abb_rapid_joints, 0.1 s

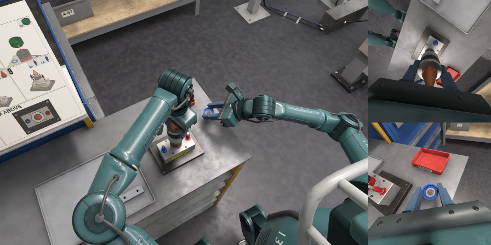R joints 52 39 -54 112 -135 63 26, 546 -79 60, 62 45 -64, 58 -82 -1, 39. L joints 112 23 -97 83 -71 94 165, 493 83 176, 0 0 -100, 96 28 0, 51. Torso joints 337. Base. Camera 190 246 845, 40 -25 -88, -50 -87 2
T_ROB_R: MoveAbsJ [52.0,38.8,-54.0,111.8,-134.7,62.7,26.3], vmax, fine, tool0;
T_ROB_R: g_MoveTo 39.0;
T_ROB_L: MoveAbsJ [111.6,22.7,-97.3,82.7,-70.7,93.8,165.5], vmax, fine, tool0;
T_ROB_L: g_MoveTo 50.8;
Set_torso [336.6];
Set_base [0.0,0.0,0.0];

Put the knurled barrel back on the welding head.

T_ROB_R: MoveAbsJ [52.0,38.8,-54.0,111.8,-134.8,62.7,26.3], vmax, fine, tool0;
T_ROB_R: g_MoveTo 35.7;
T_ROB_L: MoveAbsJ [111.5,22.8,-97.3,82.9,-70.9,93.6,165.6], vmax, fine, tool0;
T_ROB_L: g_MoveTo 41.0;
Set_base [-0.1,0.2,0.0];
